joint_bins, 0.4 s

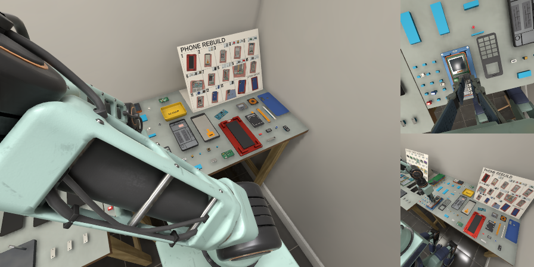R joints -73 33 -57 133 48 38 161, 347 136 55, 0 0 -100, -2 -100 0, 18. Torso joints 329. Base. Camera -13 101 659, 55 -28 -78, -45 -89 0

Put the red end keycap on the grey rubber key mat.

81 151 103 121 152 150 147 41 128 128 128 128
